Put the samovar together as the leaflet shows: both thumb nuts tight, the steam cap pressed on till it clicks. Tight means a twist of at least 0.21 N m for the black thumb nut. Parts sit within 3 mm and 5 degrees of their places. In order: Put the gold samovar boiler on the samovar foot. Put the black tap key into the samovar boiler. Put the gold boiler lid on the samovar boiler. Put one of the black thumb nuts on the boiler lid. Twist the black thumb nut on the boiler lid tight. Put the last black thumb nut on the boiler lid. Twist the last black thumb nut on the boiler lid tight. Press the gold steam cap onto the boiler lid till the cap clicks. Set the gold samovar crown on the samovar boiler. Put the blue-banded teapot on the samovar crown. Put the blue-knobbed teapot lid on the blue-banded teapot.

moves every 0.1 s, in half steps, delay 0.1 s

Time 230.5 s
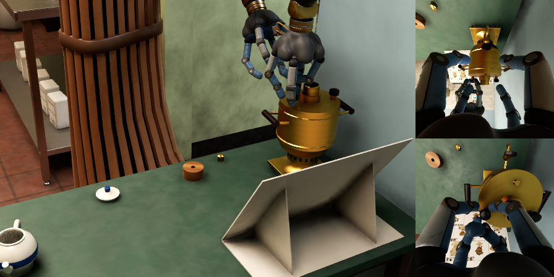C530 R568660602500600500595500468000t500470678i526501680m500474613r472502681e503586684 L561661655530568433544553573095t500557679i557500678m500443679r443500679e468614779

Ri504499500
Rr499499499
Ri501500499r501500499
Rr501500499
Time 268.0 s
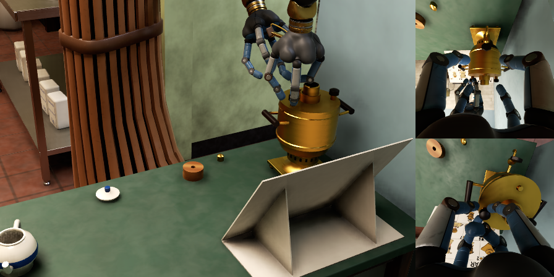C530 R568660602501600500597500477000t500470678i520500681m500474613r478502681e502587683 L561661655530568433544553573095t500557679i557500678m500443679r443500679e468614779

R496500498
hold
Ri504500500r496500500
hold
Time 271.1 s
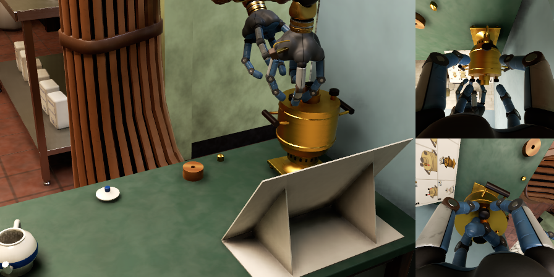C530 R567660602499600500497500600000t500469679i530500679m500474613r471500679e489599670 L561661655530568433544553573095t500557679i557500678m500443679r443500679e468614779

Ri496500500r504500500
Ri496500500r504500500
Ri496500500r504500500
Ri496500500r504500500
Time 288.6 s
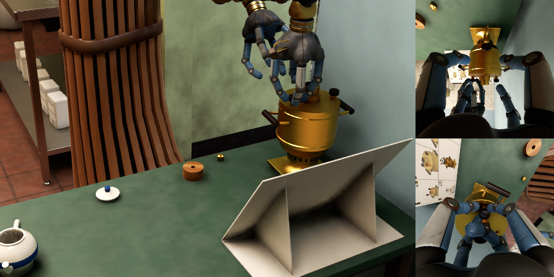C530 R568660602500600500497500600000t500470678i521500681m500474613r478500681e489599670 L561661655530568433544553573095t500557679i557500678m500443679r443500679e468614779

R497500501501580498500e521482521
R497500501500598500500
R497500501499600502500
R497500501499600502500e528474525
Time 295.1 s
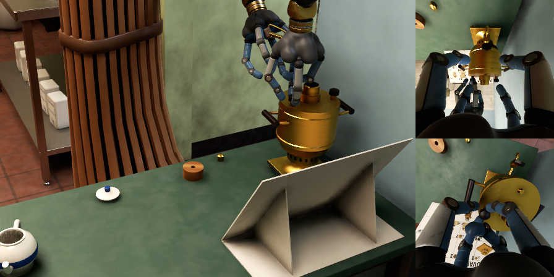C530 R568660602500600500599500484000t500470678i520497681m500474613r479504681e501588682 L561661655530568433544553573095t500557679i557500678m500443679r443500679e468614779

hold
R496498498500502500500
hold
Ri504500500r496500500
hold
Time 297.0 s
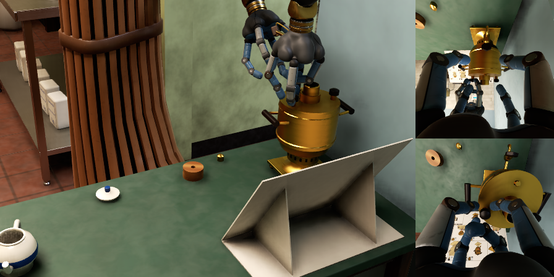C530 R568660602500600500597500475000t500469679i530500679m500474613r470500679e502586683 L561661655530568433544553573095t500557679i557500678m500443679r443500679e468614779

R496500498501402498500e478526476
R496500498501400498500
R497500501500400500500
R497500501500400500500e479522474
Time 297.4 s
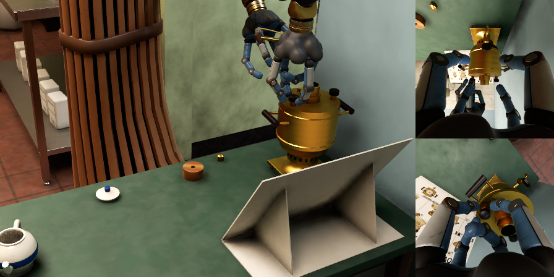C530 R568660602500600500589500546000t500469679i530500679m500474613r470500679e497592679 L561661655530568433544553573095t500557679i557500678m500443679r443500679e468614779

R497498501501400498500
R498498499501402498500
R496500500500402500500e482516473
R496500500501408498500
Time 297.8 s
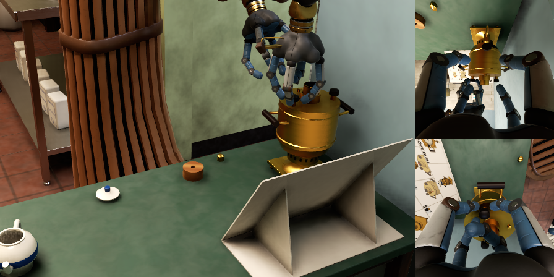C530 R568660602499600499532501595000t500469679i530500679m500474613r470500679e492597673 L561661655530568433544553573095t500557679i557500678m500443679r443500679e468614779

R497498501503442499500
hold
hold
hold
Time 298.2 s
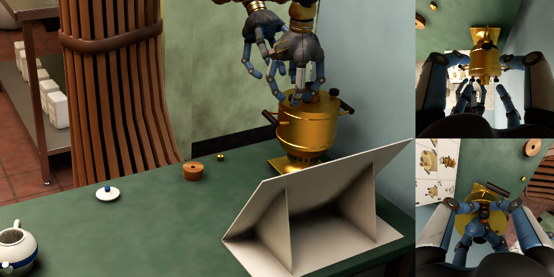C530 R567660602500600500497500600000t500469679i530500679m500474613r470500679e489599670 L561661655530568433544553573095t500557679i557500678m500443679r443500679e468614779

Ri496500500r504500500
R496498498498500499500
Ri496500500r504500500
Ri496500500r504500500
R497500501i496500500r504500500
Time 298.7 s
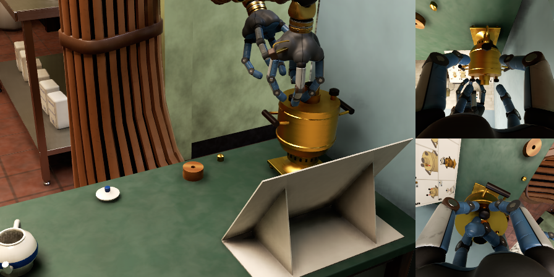C530 R567660602500600500497500600000t500469679i526500679m500474613r474500679e489600670 L561661655530568433544553573095t500557679i557500678m500443679r443500679e468614779

Ri496500500r504500500
Ri496500500r504500500
Ri496500500r504500500
Ri495500499r504500500
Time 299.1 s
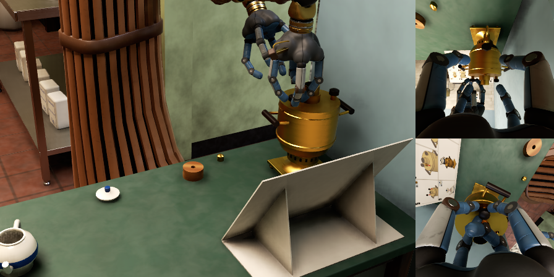C530 R567661602500600500497500600000t500469679i522500680m500474613r477500680e489600670 L561661655530568433544553573095t500557679i557500678m500443679r443500679e468614779

Ri495500499
Ri495500499r504500500
Ri494500498r505500499
R497500501500504500500i492500497r507499497
R497500501500524500500i491501496r509499496
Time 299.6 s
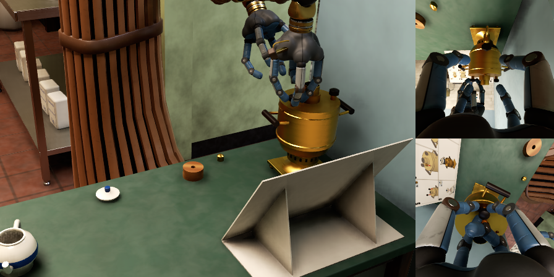C530 R567660602500600500497500600000t500470678i520500681m500474613r477500682e489600670 L561661655530568433544553573095t500557679i557500678m500443679r443500679e468614779

R497500501500544500500e514488511
R497500501500554500500
R497500501500556500500
R498500499500556500500
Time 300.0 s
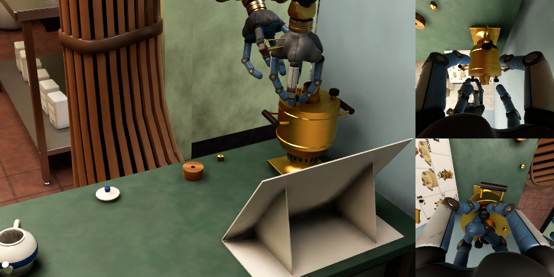C530 R567660602500600500530500595000t500470678i519500680m500474613r477500682e491598672 L561661655530568433544553573095t500557679i557500678m500443679r443500679e468613779

R498498499500550500500e518486513
R498498499500530500500
R498500499500510500500
hold
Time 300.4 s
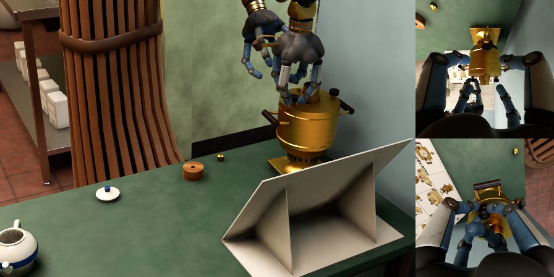C530 R568660602500600500557500582000t500470678i520500681m500474613r477501681e493596675 L561661655530568433544553573095t500557679i557500678m500443679r443500679e468614779

R496498500500500500500
hold
R498500499500504500500
R497500501500524500500
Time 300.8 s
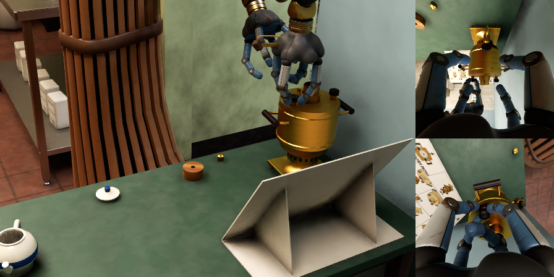C530 R567660602500600500558500582000t500470678i520500681m500474613r477501682e493596675 L561661655530568433544553573095t500557679i557500678m500443679r443500679e468614779

R497500501500544500500
R497500501500554500500
R498498499500556500500e520482514
R498498499500556500500
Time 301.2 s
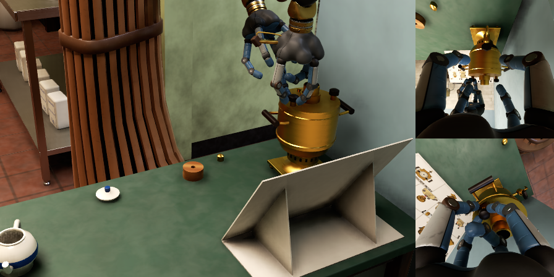C530 R568660602500600500581500558000t500470678i520499681m500474613r477502681e495594677 L561661655530568433544553573095t500557679i557500678m500443679r443500679e468614779

R497500501500552500500
R497500501500532500500
hold
hold
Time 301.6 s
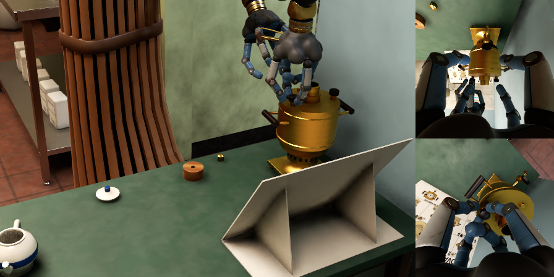C530 R568660602500600500595500531000t500470678i519497680m500474613r478503681e497592680 L561661655530568433544553573095t500557679i557500678m500443679r443500679e468614779

R498498499500522500500
R498498499500546500500e518482509
R498498499500556500500
R498498499499556502500
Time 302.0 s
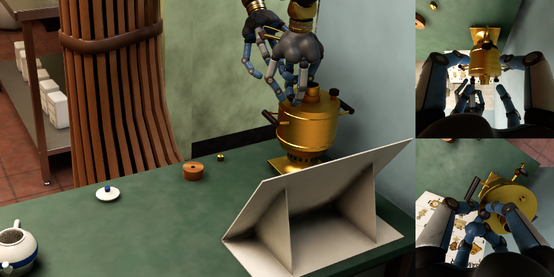C530 R568660602500600501600500509000t500470678i520496681m500474613r478503681e499590681 L561661655530568433544553573095t500557679i557500678m500443679r443500679e468614779

R500498500500556500500
R500498500500552500500e517480510
R500498500500532500500
R500498500i493506497r507498497
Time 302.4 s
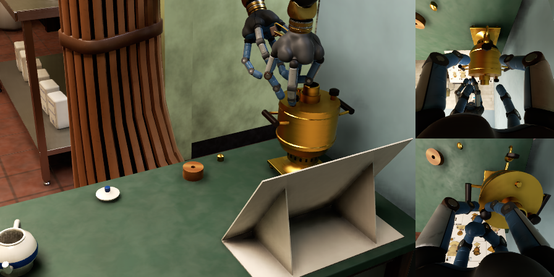C530 R567660602500600501595500470000t500470678i519494680m500474613r479502681e502586683 L561661655530568433544553573095t500557679i557500678m500443679r443500679e468614779

Rr507499497
R500498500498500499500r506499497
hold
Rr506499497
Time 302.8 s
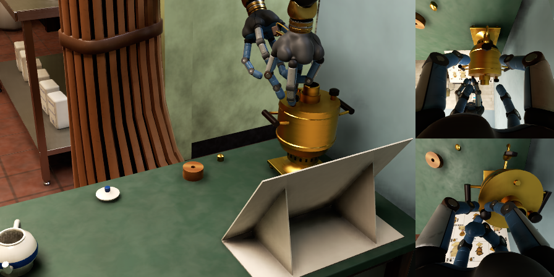C530 R567660602500600500595500468000t500470678i519493680m500474613r479502681e503586684 L561661655530568433544553573095t500557679i557500678m500443679r443500679e468614779

Ri504500500r496500500
hold
Ri504500500r496500500
Ri504501500r496500500
Ri504503500r496499500
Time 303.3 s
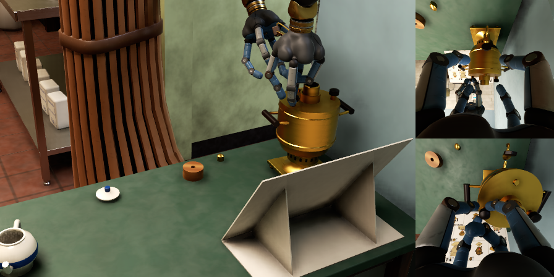C530 R568660602500600500595500468000t500470678i522493680m500474613r475502681e503586684 L561661655530568433544553573095t500557679i557500678m500443679r443500679e468614779

Ri504505500r496499500
Ri504505500r496499500
Ri504503500r498499499
hold
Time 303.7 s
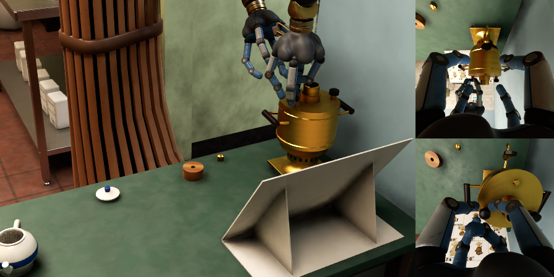C530 R568660602500600500595500468000t500470678i527498680m500474613r470501681e503586684 L561661655530568433544553573095t500557679i557500678m500443679r443500679e468614779

Ri502501499
Rr500500499
hold
hold
R496490500500484500500t500502500i499500500m500514533r501500500
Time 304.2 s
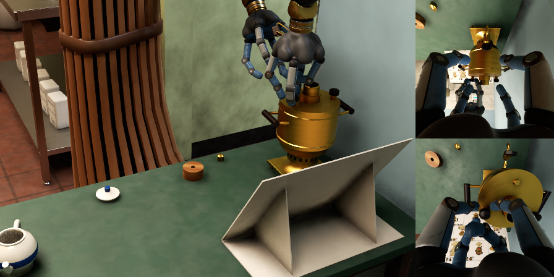C530 R568660602500600500595500468000t500469679i530500679m500474613r470500679e503586684 L561661655530568433544553573095t500557679i557500678m500443679r443500679e468614779

R496482500500470500500t500503499i495500498m500553566r505500498
R498480499500466500500t500501500i499500500m500553557r501500500
R498480499500466500500m500538529e502500492
R498482499500466500500m500516507
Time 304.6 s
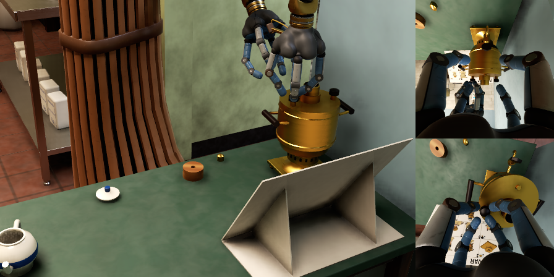C530 R568657602500600500599500489029t500471678i528500678m500520675r472500678e501587683 L561661655530568433544553573095t500557679i557500678m500443679r443500679e468614779

R497482501500468500500m500505502
R496488500500480500500
hold
R497500501
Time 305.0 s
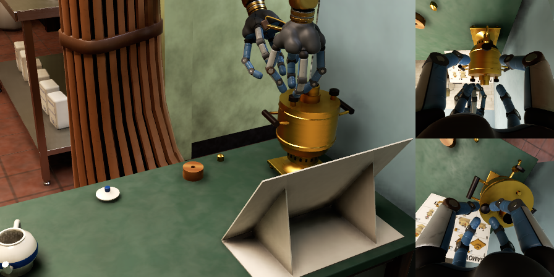C530 R568654602500600500600500508038t500471679i528500679m500528678r472500679e501588682 L561661655530568433544553573095t500557679i557500678m500443679r443500679e468614779

hold
hold
hold
R497506501501498498500
R497514501
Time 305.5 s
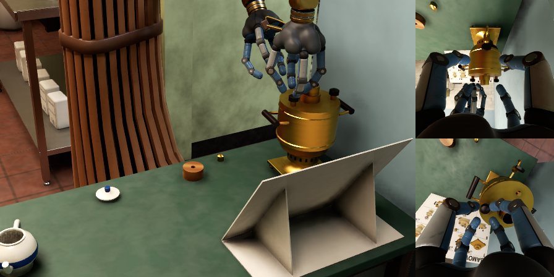C530 R568655602500600500600500508038t500471679i528500679m500528679r472500679e501588682 L561661655530568433544553573095t500557679i557500678m500443679r443500679e468614779

R496518500502500501500
R498516499
R498516499
R497516501
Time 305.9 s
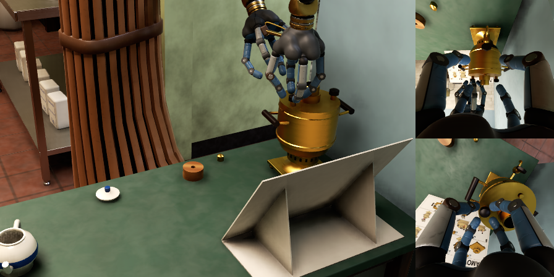C530 R568659602500600501600500509038t500471679i528500679m500528679r472500679e500589681 L561661655530568433544553573095t500557679i557500678m500443679r443500679e468614779

R497510501
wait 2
Rt500502500i497500500m500498500r503500500
Rt500504500i495500500m500496500r505500500
Rt500504500i495500500m500496500
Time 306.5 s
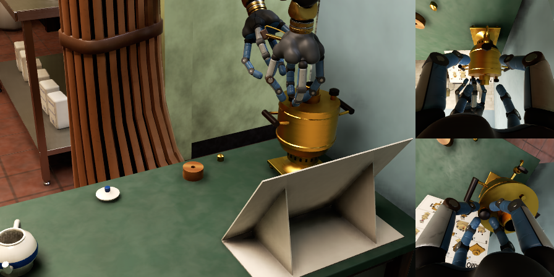C530 R568661602500600501600500509037t500471679i528500679m500528679r472500679e500590681 L561661655530568433544553573095t500557679i557500678m500443679r443500679e468614779

Rt500504500i495500500m500495500r505500500
Rt500504500i495500500m500495500r505500500
Rt500504500i495500500m500495500r505500500
Rt500504500i497500500m499500500r500500499
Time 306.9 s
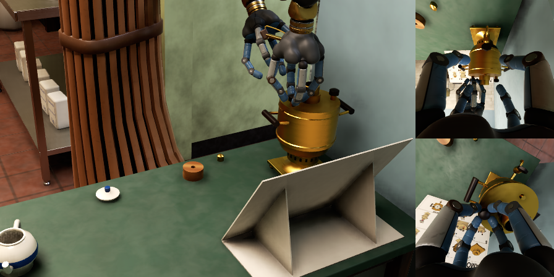C530 R568661602500600501600500509027t500477679i522500679m500523679r477500680e500590681 L561661655530568433544553573095t500557679i557500678m500443679r443500679e468614779

Rt500501500i497500499m500498499r503500499
Rt500509495i485500491m500484492r517500491
Rt500517490i473500483m500472484r529500483
hold
hold
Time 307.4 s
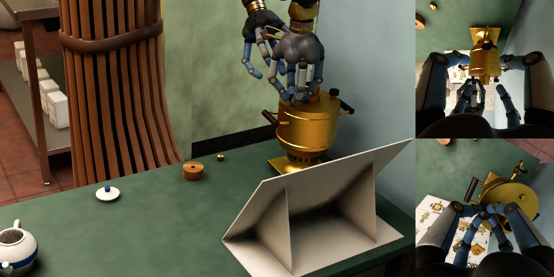C530 R568661602500600501600500509021t500480678i520499679m500521679r479500679e500590681 L561661655530568433544553573095t500557679i557500678m500443679r443500679e468614779

R496498500500508500500
R497498501500516500500m499475485
R497498501500518500500t500516490i473501483m499473483r528500482e511488505
R497498501500520500500t500515491i475502485m498475485r527499484
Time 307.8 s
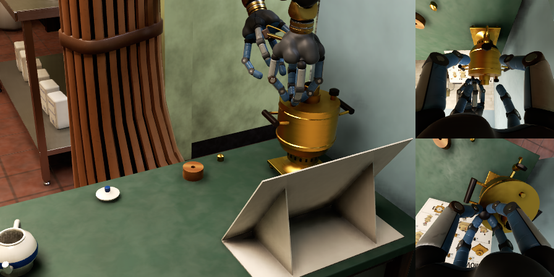C530 R568661602500600501600500501021t500480678i520499679m501521679r479501679e500589681 L561661655530568433544553573095t500557679i557500678m500443679r443500679e468614779

R497498501500520500500t500517489i471502482m498472482r530499482
R497498501500520500500t500520488i468503479m497469479r532499479
R497498501500520500500t500522486i465503476m497466476r535498476
R497498501500520500500
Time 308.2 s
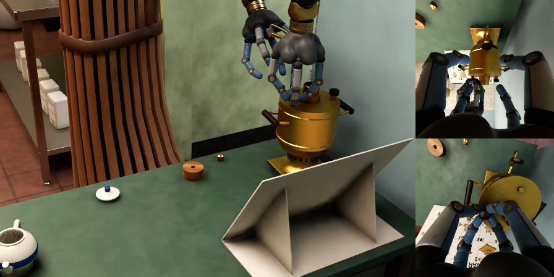C530 R568661602500600501599500486021t500480678i520499679m502521678r479501679e501588682 L561661655530568433544553573095t500557679i557500678m500443679r443500679e468614779

R497498501500520500500
R497496501500520500500m496466477
R497496501500520500500
R497498501500520500500
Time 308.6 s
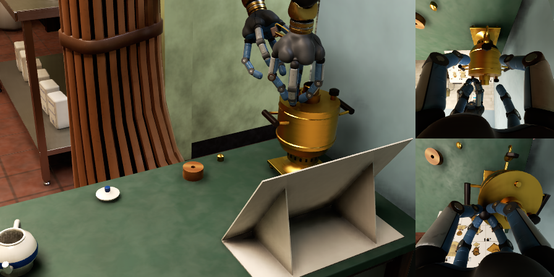C530 R568661602500600501596500471020t500480678i520498679m502520678r480501679e502586683 L561661655530568433544553573095t500557679i557500678m500443679r443500679e468614779

hold
R496498500500504500500i465505476
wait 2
Rt500511494i481503490m497482490r519498490
Rt500499500i499500500m500499500r501500500
R497498501i501500500m500501500r499500500
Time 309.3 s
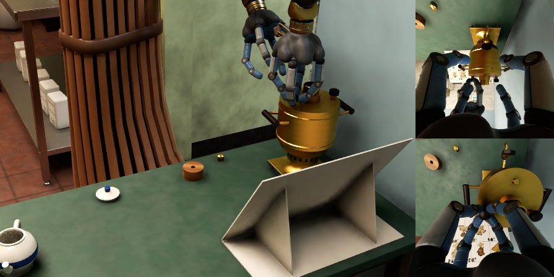C530 R568661602500600501594500465021t500480678i520499679m502521678r479501679e503586683 L561661655530568433544553573095t500557679i557500678m500443679r443500679e468614779

Rt500499500i501500500m500501500r499500500
Rt500499499i501500499m500501499r499500499
Rt500498499i502500499m500502499r498500499
Rt500493500i508501499m499506499r494499499
Rt500494501i507501500m498506500r494499500
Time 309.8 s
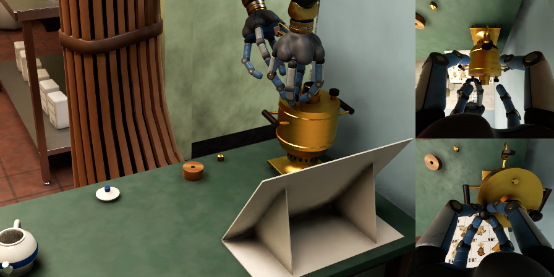C530 R568661602500600501594500465027t500477677i522498679m502524678r476502679e503586683 L561661655530568433544553573095t500557679i557500678m500443679r443500679e468614779

Rm498504500r496499500
Rt500499501i501501501m499501501
hold
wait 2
R497498501500476500500e498502495
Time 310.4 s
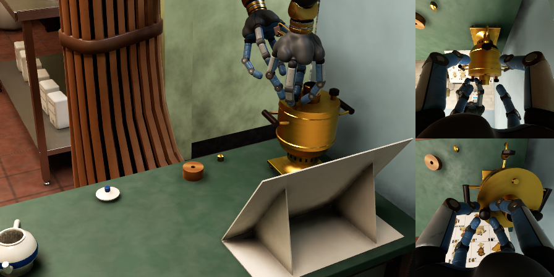C530 R568661602500600501593500464038t500471679i529500679m500529679r471500679e503586683 L561661655530568433544553573095t500557679i557500678m500443679r443500679e468614779

R497498501500450500500
R496500500501440498500
R496500500501444498500e488516488
R496498500500466500500
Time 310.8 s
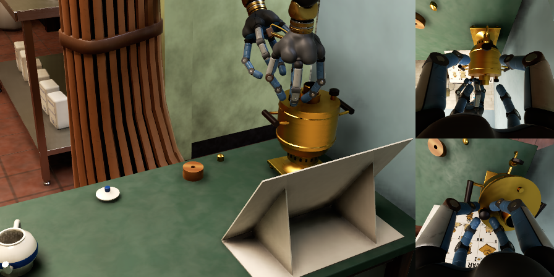C530 R568661602500600501600500494038t500471679i529500679m500529679r471500679e501588682 L561661655530568433544553573095t500557679i557500678m500443679r443500679e468614779

hold
hold
hold
Rt500505500i494500500m500495500r504500500
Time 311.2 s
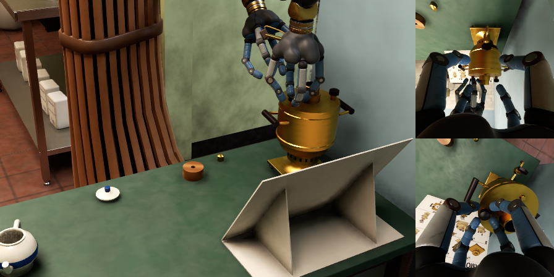C530 R568661602499600501600500509038t500471679i529500679m500529679r471500679e500589681 L561661655530568433544553573095t500557679i557500678m500443679r443500679e468614779

hold
Rt500505500i494500500m500494500r504500500
Rt500505500i494500500m500494500r505500500
Rt500505500i494500499m500494499r505500500
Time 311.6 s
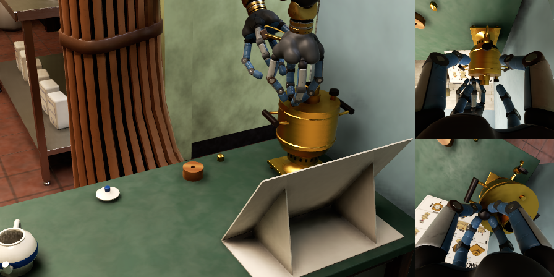C530 R568661602499600501600500509027t500477679i523500679m500524679r475500679e500589681 L561661655530568433544553573095t500557679i557500678m500443679r443500679e468614779

Rt500505500i494500499m500500499r505500500
Rt500505497i492500495m500491495r507500496
Rt500514491i479500487m500477487r520500488
Rt500521486i467500478m500465478r532499479
R498498499t500523485i466500476m500463476r534500477
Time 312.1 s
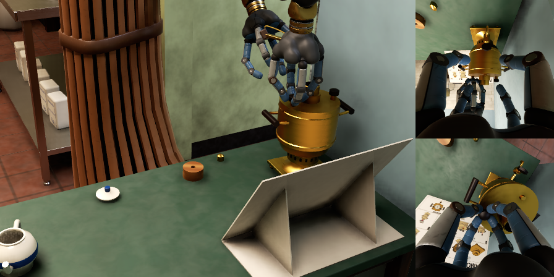C530 R568661602499600501600500509022t500480678i519500679m500522679r477501679e500589681 L561661655530568433544553573095t500557679i557500678m500443679r443500679e468614779

Rm500464476
hold
hold
R498496499500510500500
R498496499500520500500
